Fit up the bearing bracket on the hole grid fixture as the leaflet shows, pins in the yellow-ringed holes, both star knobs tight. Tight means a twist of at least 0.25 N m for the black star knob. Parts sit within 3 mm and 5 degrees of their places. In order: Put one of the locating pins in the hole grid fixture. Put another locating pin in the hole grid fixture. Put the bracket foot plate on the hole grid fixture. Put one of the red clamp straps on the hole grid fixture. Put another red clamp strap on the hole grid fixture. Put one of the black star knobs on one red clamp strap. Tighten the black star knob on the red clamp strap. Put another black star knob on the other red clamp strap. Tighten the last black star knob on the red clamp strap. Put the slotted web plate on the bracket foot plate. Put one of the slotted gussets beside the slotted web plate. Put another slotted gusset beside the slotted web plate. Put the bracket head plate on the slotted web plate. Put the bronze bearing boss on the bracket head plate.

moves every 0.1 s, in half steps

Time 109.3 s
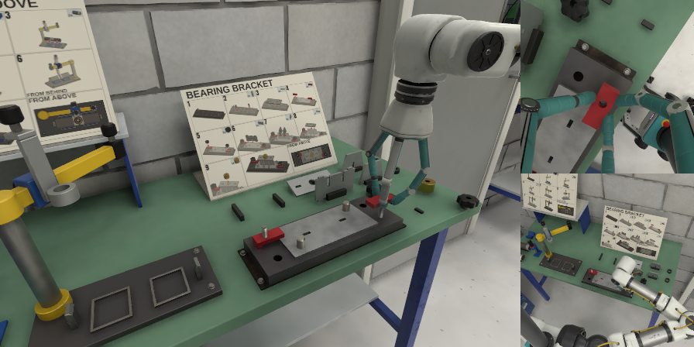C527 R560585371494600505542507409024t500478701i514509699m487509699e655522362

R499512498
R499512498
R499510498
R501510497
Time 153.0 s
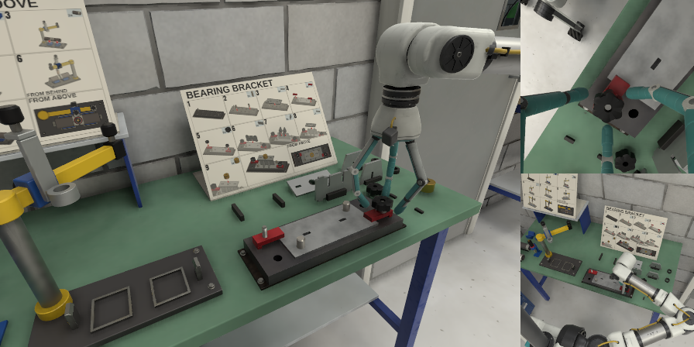C527 R560586373500600500449500586056t500466699i530517699m471517699e651523365

R509448532500484500500
R519456566500472500500
R529482600500462500500
R533506622500458500500
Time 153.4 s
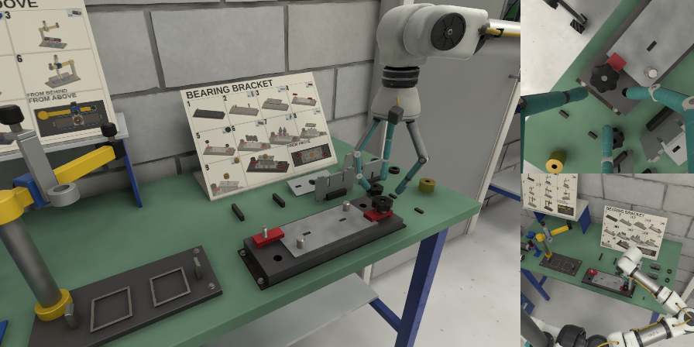C527 R563580383500600500438500578056t500465699i530517699m471517699e651521365

R536526627502456499500e505506497
R534538620502458499500
R529544600502462499500
R522546576502470499500
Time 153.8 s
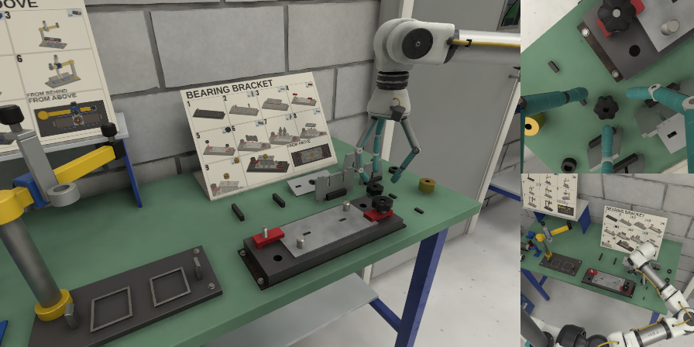C527 R568586401500600499423501563056t500465699i530517699m471517699e651522364

R513536546
hold
R503506508
hold
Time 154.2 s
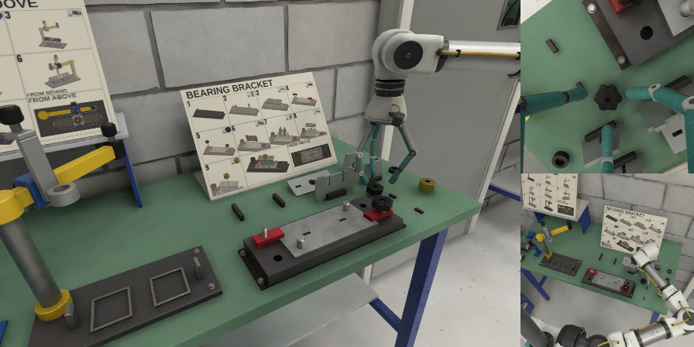C527 R569590406501600500419500559056t500465699i530517699m471517699e651524365

hold
hold
R498506497500498500500t500502500i498499500m502499500
R497516495500496500500t500504499i495497499m505497499
R497528495t500512497i485491496m516491496
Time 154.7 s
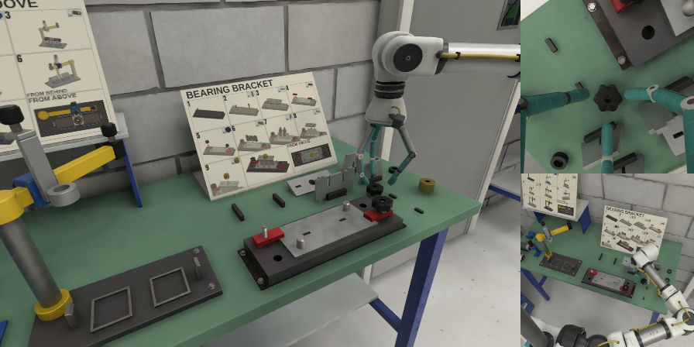C527 R569592406501600500418500558048t500469698i526515698m474515699e651524364

R500534496t500502500i498499500m503498500
R500532496t500497502i505503502m495503502
R500526496t500494502
R500518496
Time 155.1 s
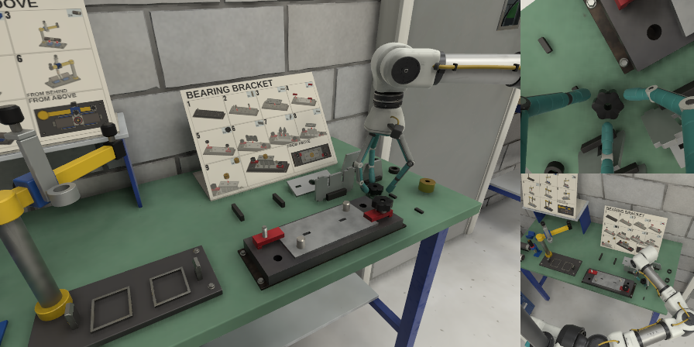C527 R569597405501600500418501557050t500468699i527516699m473516700e651526364

hold
hold
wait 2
Rt500505500i495497500m505497500
Rt500511500i490495500m510494500
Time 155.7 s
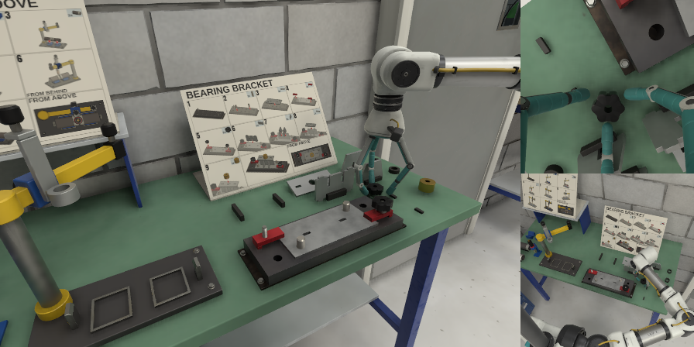C527 R569598405501600500418500557048t500469699i526515699m474515700e651527364

Rt500512500i490494500m511494500
Rt500500499i498499500m502499499
Rt500503498i493496497m507496497
R499498498t500507497i488493495m513493495
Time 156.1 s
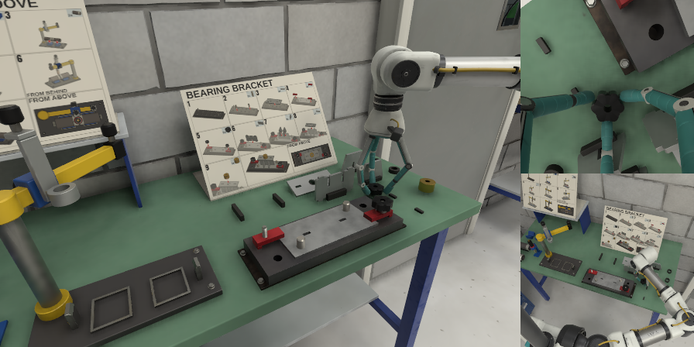C527 R569598405501600500418500557037t500475699i522512700m478512700e651527364

Rt500509497i487493495m514493495
Rt500509498
Ri487494496
Rm513494496
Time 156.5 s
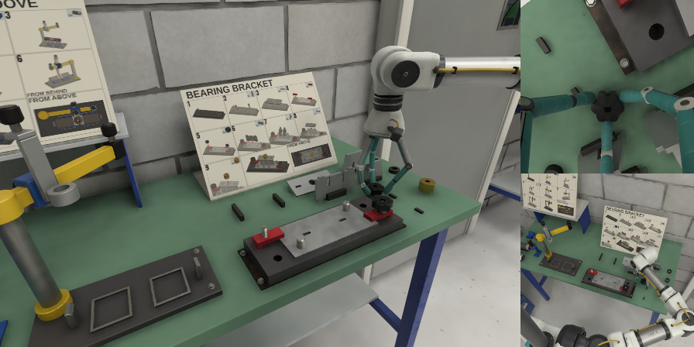C527 R569598405501600500418500557035t500476698i522512699m479511699e651527364

hold
hold
R498474497500492500500
R494450494500484500500
R474426481500462500500
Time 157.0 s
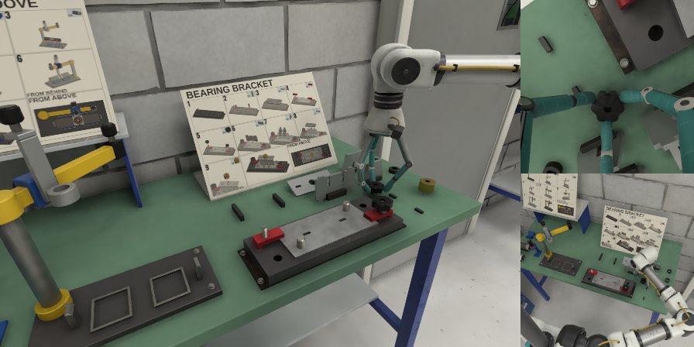C527 R569595405500600500416500555035t500476698i522512699m479511699e651526364

R451418465500442500500e472470516
R422426445500422500500e453472523
R401442431500410500500
R385460417500404500500
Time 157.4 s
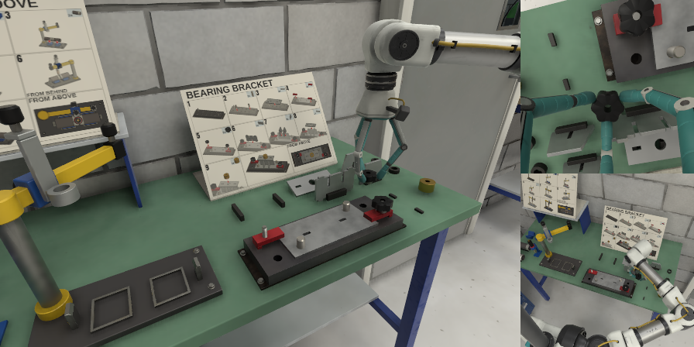C527 R560584399500600500403500523035t500476698i522512699m479511699e645522367

R377470412500400500500
R375476412500400500500
R375478412500400500500e396492524
R375478412500400500500
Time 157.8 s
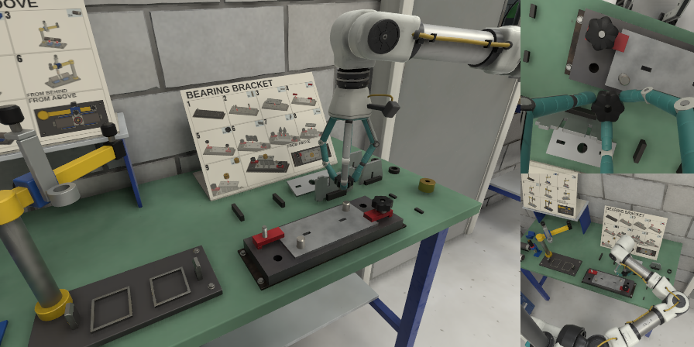C527 R541581386500600500404500471035t500476698i522512699m479511699e630521372

R375478412500400500500
R373478410500400500500
R373480410500400500500
R375480409501400502500
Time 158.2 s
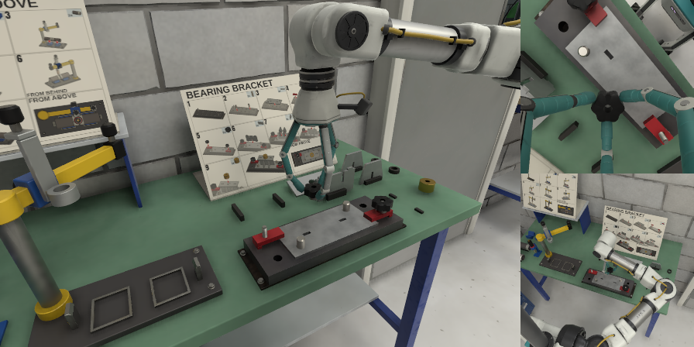C527 R522578374500600500432501427035t500476698i522512699m479511699e612520374

R379482411501402502500e380490494
R388488418501410502500i486494496m514495496e388490489
R400498429500420500500
R426514448500442500500
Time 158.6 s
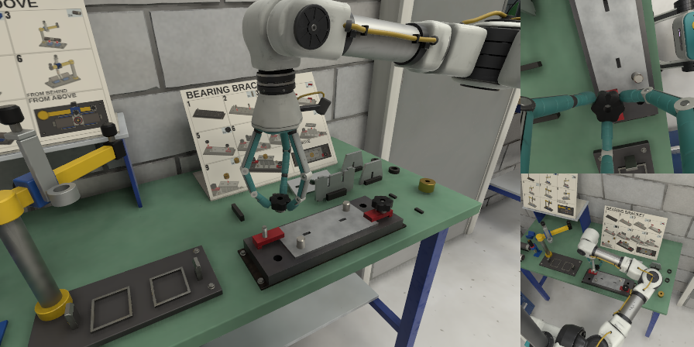C527 R504576361500600501474501403035t500476698i522512699m479512699e594518373

R451528465500462500500
R475526480
hold
hold
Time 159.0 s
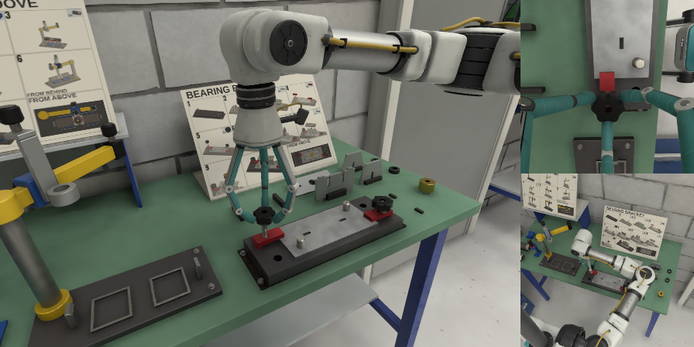C527 R498580357500600500490500400035t500477698i522512699m479512699e588520371

hold
hold
hold
R499500498499500498500
R498504501498500497500
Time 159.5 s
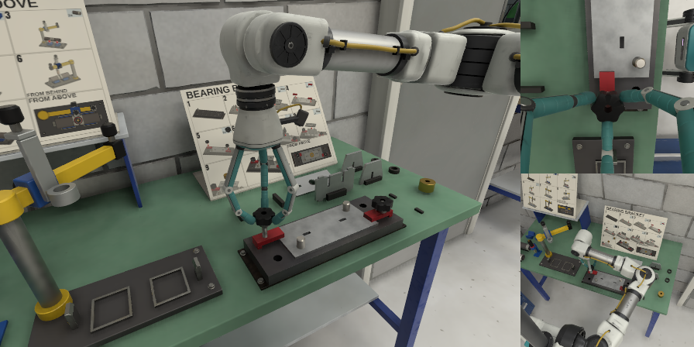C527 R498580357500600500490500400035t500477698i522512699m479512699e588520371

R498506501
R497508499
R498510497
R498512497
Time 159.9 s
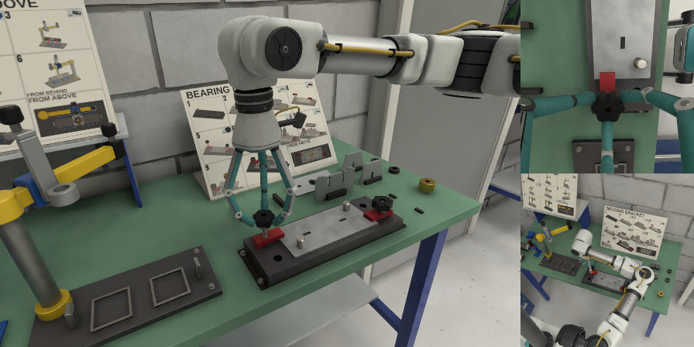C527 R498582357501600499491499400035t500477698i522512699m479512699e587521371

R498512497t500507498i485495496
R499512498
R499512498
R501512497
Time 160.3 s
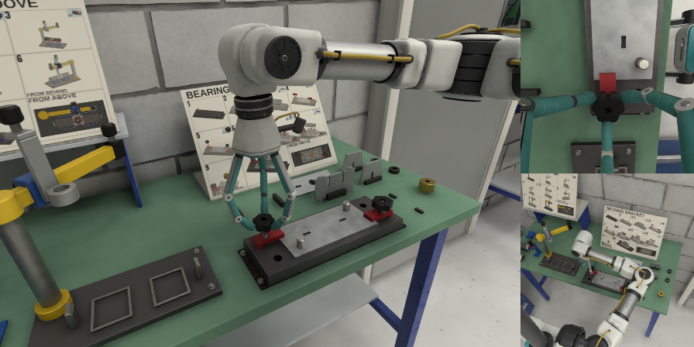C527 R498584357501600499491499400035t500477698i521513699m479512699e587522371

R501512497
R501512497
R501512497
R498512497
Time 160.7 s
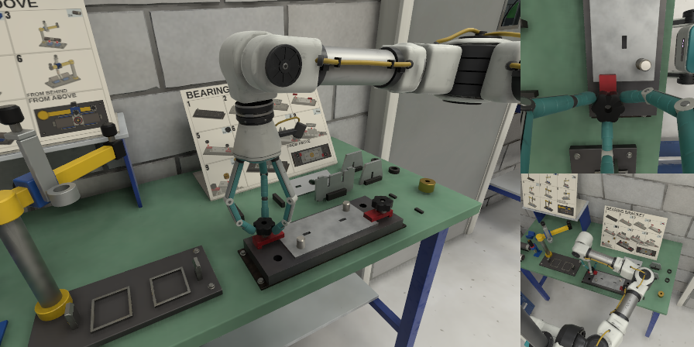C527 R498586358501600499490500400035t500477698i521513699m479512699e587523371

R498510497
hold
R499498498
hold
hold
